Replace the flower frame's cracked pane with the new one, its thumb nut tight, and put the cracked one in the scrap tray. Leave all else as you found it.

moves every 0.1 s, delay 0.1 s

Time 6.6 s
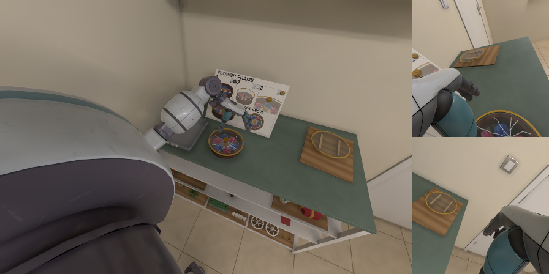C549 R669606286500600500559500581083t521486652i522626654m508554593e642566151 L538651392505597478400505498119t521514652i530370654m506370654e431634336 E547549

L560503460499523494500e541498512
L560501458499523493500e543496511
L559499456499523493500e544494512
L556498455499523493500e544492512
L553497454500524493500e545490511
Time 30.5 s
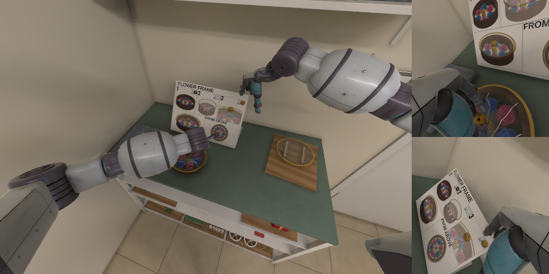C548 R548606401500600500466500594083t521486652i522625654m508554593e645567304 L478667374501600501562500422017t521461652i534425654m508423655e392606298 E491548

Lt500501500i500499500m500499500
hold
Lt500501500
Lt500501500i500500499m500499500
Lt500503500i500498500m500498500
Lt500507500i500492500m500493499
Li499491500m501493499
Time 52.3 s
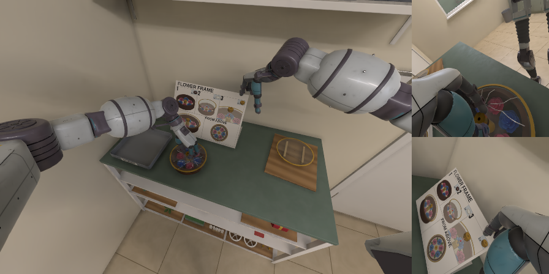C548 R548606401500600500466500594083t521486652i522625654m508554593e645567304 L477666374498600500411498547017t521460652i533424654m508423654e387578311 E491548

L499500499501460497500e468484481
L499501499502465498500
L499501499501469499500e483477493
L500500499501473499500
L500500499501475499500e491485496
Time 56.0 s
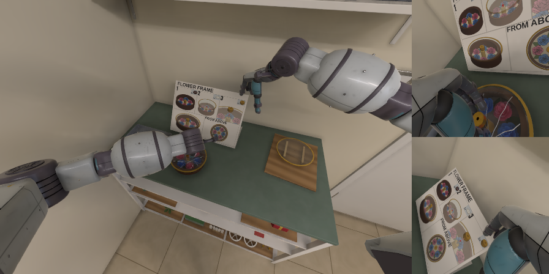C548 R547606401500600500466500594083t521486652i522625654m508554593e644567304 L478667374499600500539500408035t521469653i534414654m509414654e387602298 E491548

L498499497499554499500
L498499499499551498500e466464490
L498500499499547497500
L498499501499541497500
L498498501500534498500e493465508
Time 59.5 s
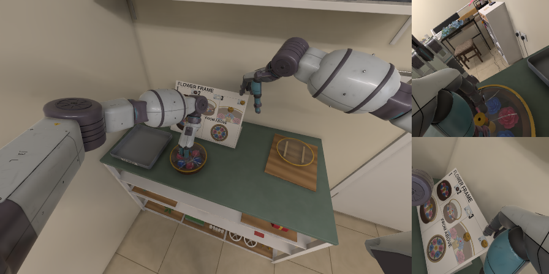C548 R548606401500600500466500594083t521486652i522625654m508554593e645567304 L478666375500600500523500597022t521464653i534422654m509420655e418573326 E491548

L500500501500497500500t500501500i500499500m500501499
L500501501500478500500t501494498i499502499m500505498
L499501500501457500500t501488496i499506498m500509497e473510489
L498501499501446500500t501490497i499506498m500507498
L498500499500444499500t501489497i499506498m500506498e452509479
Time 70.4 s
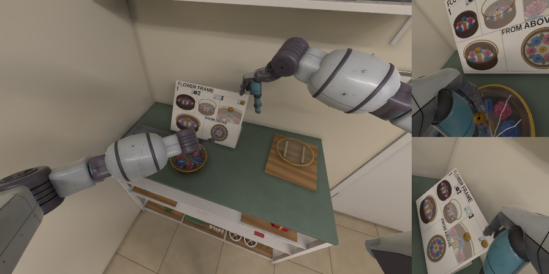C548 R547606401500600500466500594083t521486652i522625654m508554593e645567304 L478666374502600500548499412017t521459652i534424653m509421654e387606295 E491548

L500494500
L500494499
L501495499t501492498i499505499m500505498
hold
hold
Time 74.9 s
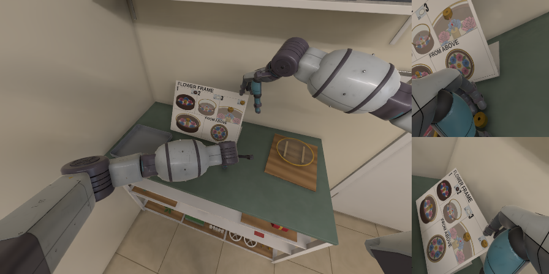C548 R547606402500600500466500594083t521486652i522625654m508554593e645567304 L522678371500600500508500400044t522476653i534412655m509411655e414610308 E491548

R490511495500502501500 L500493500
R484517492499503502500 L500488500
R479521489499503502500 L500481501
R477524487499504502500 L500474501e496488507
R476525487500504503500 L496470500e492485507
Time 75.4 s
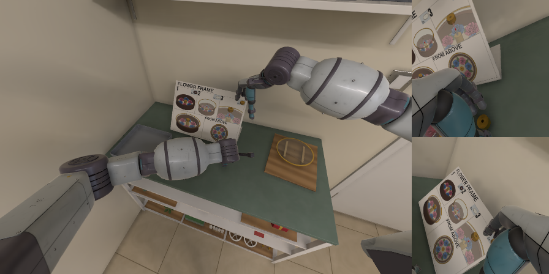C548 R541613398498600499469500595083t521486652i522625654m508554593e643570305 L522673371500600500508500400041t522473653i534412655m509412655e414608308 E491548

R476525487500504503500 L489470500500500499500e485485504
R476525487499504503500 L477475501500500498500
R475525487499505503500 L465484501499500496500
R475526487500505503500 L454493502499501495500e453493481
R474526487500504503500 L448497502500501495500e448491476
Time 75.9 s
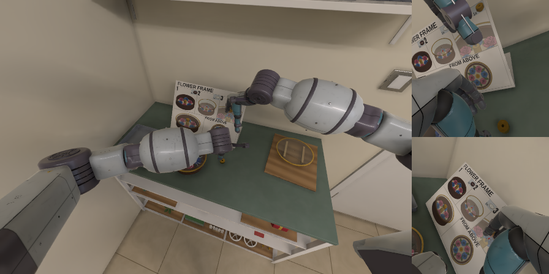C548 R528626391492600498477500597083t521486652i522625654m508554593e638579307 L513660371503600501508500400041t522473653i534412655m509412655e403602308 E491548

R476525487500504503500 L445498502501500495500e448491472
R476525486499504503500 L446499502500500494500e450491469
R476525486499504503500 L446500502500501494500e452490467
R476525487500504503500 L446499502500501494500e454487466
R476526487500505502500 L446500501500500494500e457486466
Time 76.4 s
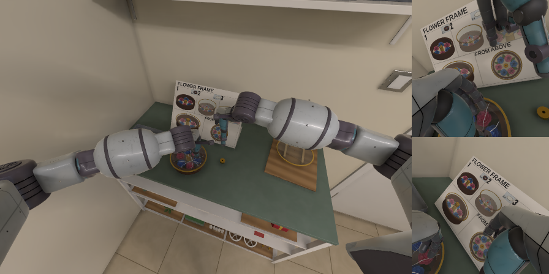C548 R515639384486599498485500599083t521486652i522625654m508554593e631590309 L486658373513599501507501400041t522473653i534412655m509412655e376597293 E491548

R476526487500505502500 L446499502500500494500e460485465
R477526488500504503500 L449500502500500495500e465486467
R480525489501503503500 L455501502501500495500e472487470
R485526491500503502500 L466506500
R491524495e492512498 L479508501500500498500
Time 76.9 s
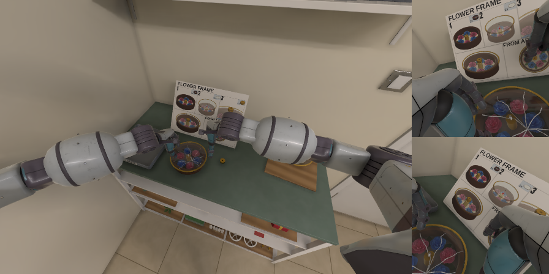C548 R503653378481598499493500600083t521486652i522625654m508554593e623601309 L460659374522598502506501400041t522473653i534412655m509412655e357590276 E491548

R496522498 L490510500
R499515500 L497509500
R500507500 L500504501
R500503499
hold
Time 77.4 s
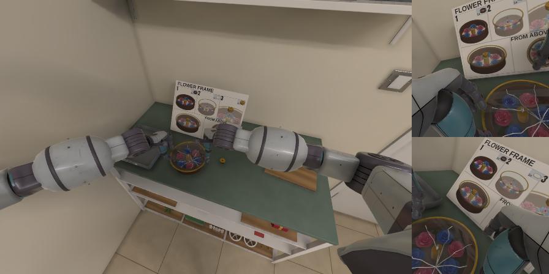C548 R500662376481598499494500600083t521486652i522625654m508554593e620605308 L454662374524597502506500400041t522473653i534412655m509412655e354590272 E491548

R500501500 L500501499
hold
hold
Li500499500
Lt500504501i499493501m500505497
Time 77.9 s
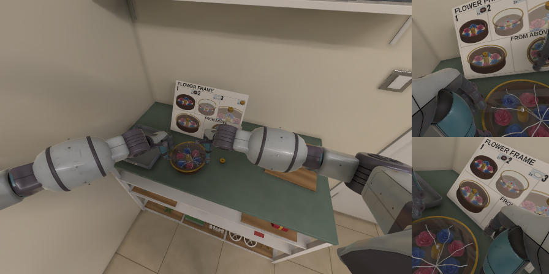C548 R500663377481598499494500600083t521486652i522625654m508554593e620606308 L454663374524597502506501400041t522473653i534412655m509412655e355590272 E491548

Lt499516502i496480502m499521483
Lt499530501i493470501m499529463
Lt500533498i490468497m500527447
Lt501526497i493478496m501514461
Li495489497
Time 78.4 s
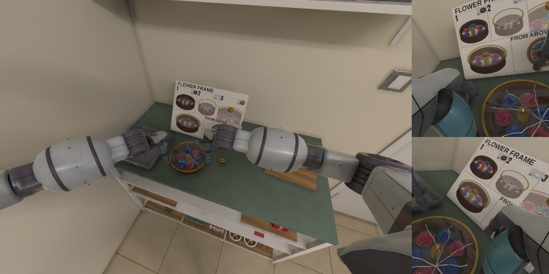C548 R500663377481598499494500600083t521486652i522625654m508554593e620606308 L454663374524597502506501400073t521504654i525377655m508445608e355590272 E491548

Lm500501493
Lm500499495
Rt500502501i499500500 Lt500497501i499501500m500499496
R500503500t500501500 L500503500t500495501i500501500
R500506500t500505501i500495501m500500499 L500506501t500497501i500502501
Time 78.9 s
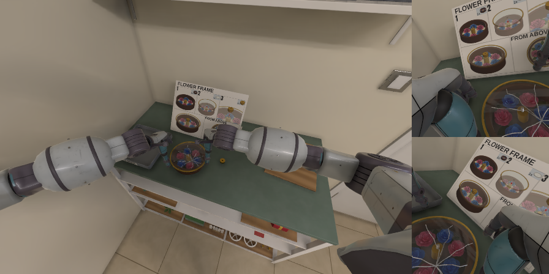C548 R500663377481598499494500600082t521487652i522625654m508554593e620606308 L454663374524597502506501400083t522512652i522373654m508446594e355590272 E491548

R499511500t500503501i500501500m500501500 L501511501
R499514501m500500501 L501514501
R498515501m500500501 L501516500
R498513501 L502514500
R498511500 L503511500
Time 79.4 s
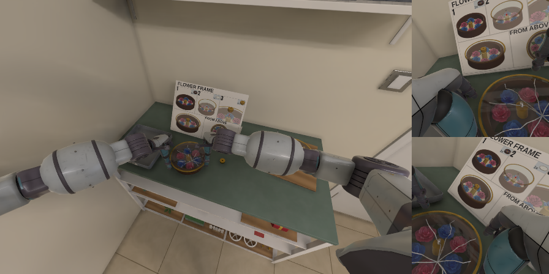C548 R500669377481598499494500600079t521490653i521626654m508554593e619608307 L454669374524597502506500400080t522510653i522374654m508446593e356593272 E491548

R497509499 L504508500
R495505499 L505506500
R494503500e496501503 L505503500
R494501500e496500504 L505501500
R495500500 L505500500
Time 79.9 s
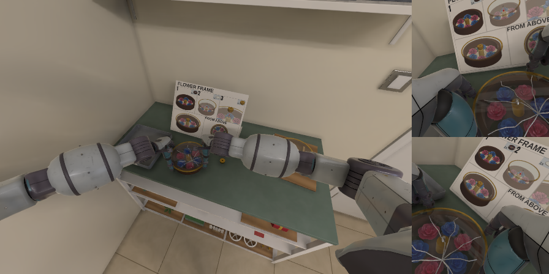C548 R497672377481598499494500600080t521490653i521626654m508554593e617610307 L456672374524597502506501400080t521510653i522374654m508446593e358596272 E491548

R495500500 L505500500
L504500500i500501500
Rt504501501
Rt506502501 L503500500i501502501
Lt504499501
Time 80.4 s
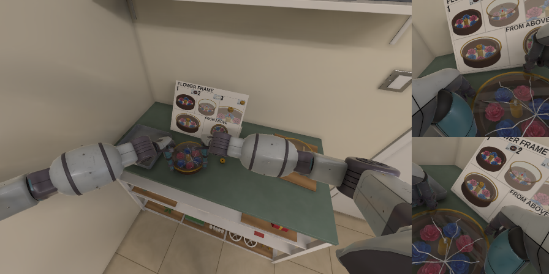C548 R496672377481598499494500600082t518488652i520626654m508554593e616610307 L457672374524597502506500400082t519511652i520373653m508446593e359596273 E491548

Rt507503501i502499500
Lt505498501i502503501
Rt508503502i502499501 Lt503493502i501506502m500500499
R498498500 L502499500t502487503i501512503m500501496e500497502
R498496499 L503497500t502487503e499496503
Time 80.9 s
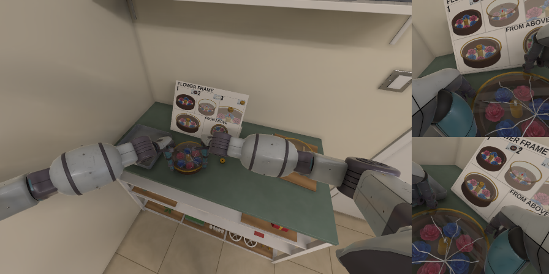C548 R496672377481598499494500600083t520488652i521627653m508554593e616610307 L458672374524597502506501400081t519510653i520373653m508445593e359596273 E491548

R498494499t507505502 L503494500t503492502i502509502m500500496
R498492500 L503493499t504495502i502505502m501500496
R497489501t507505502i502497501 L503489500t505497501i502503501m501500496
R497488500 L503488499t505498501i502502501m500500496
R498487500t507506502 L503488499500501499500t505499501i502502501
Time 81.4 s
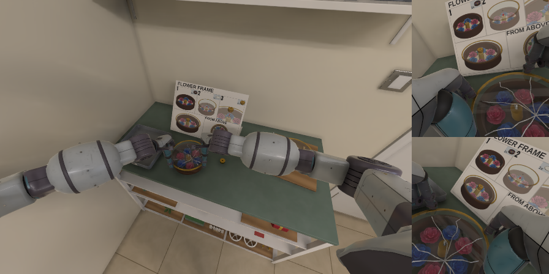C548 R497669376481598499494500600082t521488652i521627654m508554593e617609308 L457668374524597502507501400079t518509653i520374654m509446586e358594273 E491548

R498489500 L503491499i502500500
R497492500t506507502 L503493500t504498501m500500501
R497496500t506507502i501497500 Lm500500503
Rt506507502i501495501 Li502500500
Rt506507502i501494501 Lm500500503
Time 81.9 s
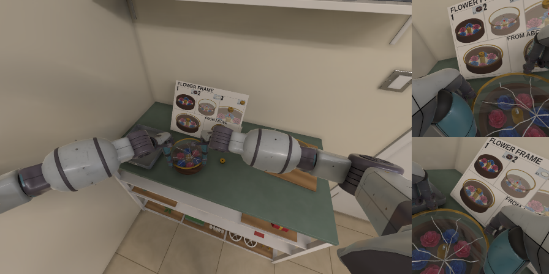C548 R497665376481598499494500600081t521489652i522626653m508554593e617608308 L457665374524597502506501400081t518511652i520374654m508446586e357593273 E491548

Ri501493502 Lt503498501i502499500m500500502
Rt506508503i501491503 Lm500500502
Ri502489503
Rt506509503i502488503 Lt504496502i502501501
R496499500t506510503i502488503 L502498499500500500500t504492503i502505502m500500498
R493497501500499501500t506511503i502488503 L499496499500499500500m500500496
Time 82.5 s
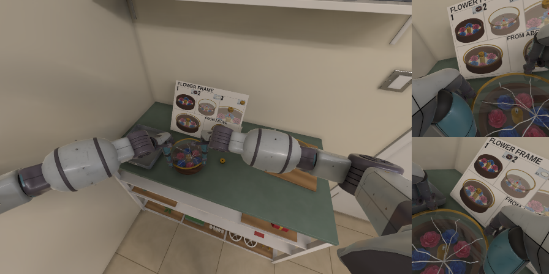C548 R497665376481598499494500600081t522487652i521623654m508554593e617608309 L457665374524597502506501400082t518511652i520373653m508446589e357593273 E491548

R486495504500496501500i502487503 L492495499500496500500i502507502
R477495509500493500500t505512504i502486503e485497514 L484496500500493500500t505495502i502506502m500500496
R467497514500490500500e477496519 L476498501500490500500t505496501i502504501m500500496
R459499519500487500500t505513504e470497523 L468500502500487500500t506497501i502502501m500499497
R454501522500485500500i503487503e465497524 L464502503500485499500i502501501m500499500
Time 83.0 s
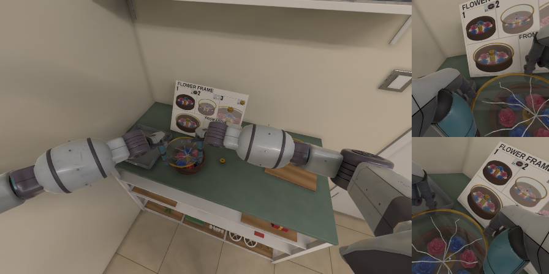C548 R489664381481598498485500599081t521487652i521622655m508554593e611607314 L450664375523597504516501401080t517511652i520374654m508446583e354592270 E491548

R451503523500484501500t506514504e462496525 L464503503500484500500t506497502i502501501m500500502
R450500524500484501500 L464501505501484500500t505496502i501503501m500500504
R451501523500483501500 L466502505500484500500t505493503i501506502m500500502e495498492
R451501523500483501500t505513503 L466502505500484500500t506490503i502510503m500500499e496498494
R450501523500484501500 L467501506501484501500t506487504i502513504m500500496e498500496
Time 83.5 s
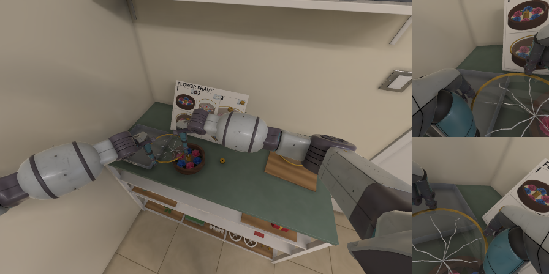C548 R465665393483598492458500591079t522489653i521622655m508554593e591604327 L430665376522597510542500409081t517510652i519373653m508445585e350591263 E491548

R449501522500484501500t505513503 L468502507501484501500t506489503i502510503e499502497
R449500522501484501500t505512503 L468501508500484500500t505493502i502507502m500500496e500502499
R449499521501484501500i503488502 L469500508500484500500t506494502i503503501m500499497e501501500
R449501520500484501500 L470501508500484501500t506495502i503501501m500499499e502502501
R451500519500485502500 L472500509501485501500t506496502i502499500m500500502e503502503
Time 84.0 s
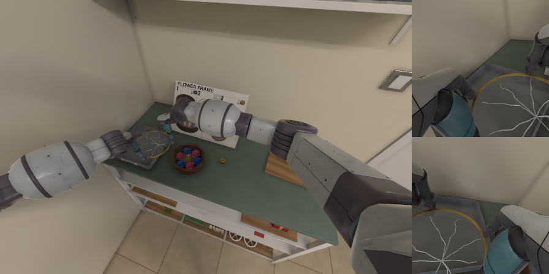C548 R441666405486598487433500575076t521491653i522620656m508554593e565598337 L411666379518597516567500425080t517511652i519376654m508445580e349591260 E491548

R456500516501487501500 L476500508501487500500m500501504
R464500512501490501500 L481500507500489500500t507497501i502499500m500501505
R474499507501493501500t506510502i503489502 L487499506500492500500t507496502i502500501m500500504
R484500503501496501500 L494499505500495500500m500500503
R492500499501498501500t506509502
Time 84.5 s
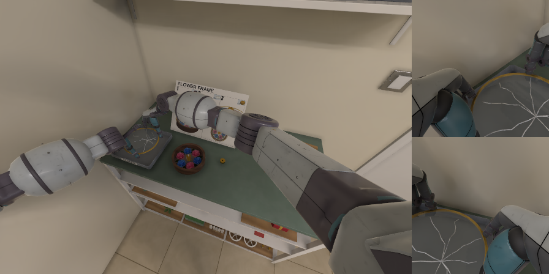C548 R423667414489598484419500559075t521492653i522620655m508554593e537594338 L399667382514597520581500441081t517511652i520373653m508446585e350592261 E491548

Lt506497502m500500501
Rt506508502 L502498502t506498501m500500502
Ri502489502 Li501500500
Lm500500502
Lm500500502
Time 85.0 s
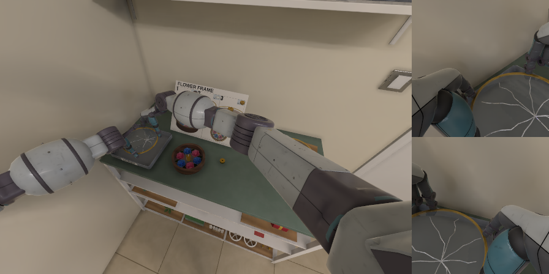C548 R421667415488598485418499558075t521491653i522620655m508554593e535594338 L398667383514597520582500442083t516512652i520373653m508446588e350592261 E491548

Rt505508502 Li501501501
Rt505507502i501489502 Lt506498501
Lm500500501
L501499502t507497502i501503501
Lt508493503i501506502m500500499
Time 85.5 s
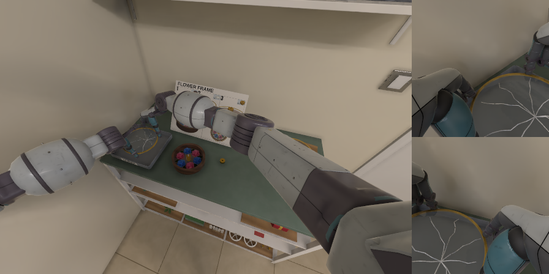C548 R421667415489598485418499557076t522490653i522619655m508554593e535594338 L398667383513597520582501442083t515512652i520372653m508446590e350592261 E491548

Lt509491503i501507502m500500496
R497502497t506509502 L501501502t509493503i501504502
R497505497t505510502 L501503502t509495502i501503501m500500496
R497509497 L501508502t508496502i501502501
R498513497 L502512502t507496502
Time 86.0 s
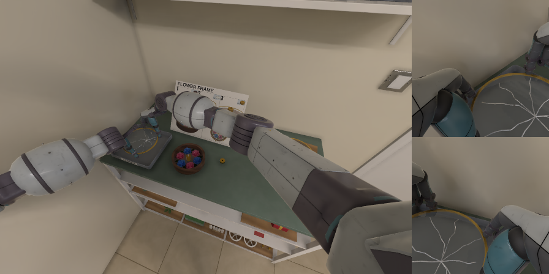C548 R421667415489598485418499557076t521490653i522619655m508554593e534594338 L398668383513597520582501442082t516511652i520373653m508445586e350592261 E491548

R498516497t506510502 L502515502t507496502i501500500m500500501
R498516498t506509502 L502514503t508492503i501504502m500500502
R498513498t505508502 L502512503t508487504i501511503m500500501
R497511497t505506501 L501510502t508484505i501514504m500500497e503502504
R497510496t505505501 L501508501t508488504i501510503
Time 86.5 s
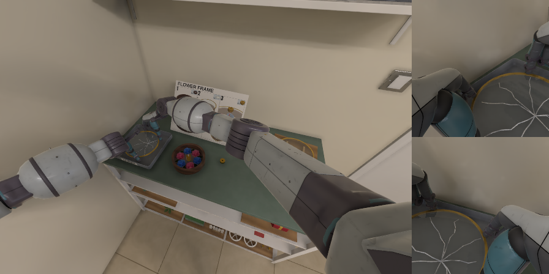C548 R421675415488598485418499557075t521491653i521619655m508554593e531597336 L398675383514597520582500442081t516511652i520374654m508445586e352595261 E491548

R497507496t505504501 L501505502t508491503i501504501m500500496
R497505497i503490502 L502504503t508493503i501501501m500500496
R497503497 L502502503t508494502i501500500m500499498
R498502497 L502501502t507495502m500499500
Lt507496502i501500500m500500503
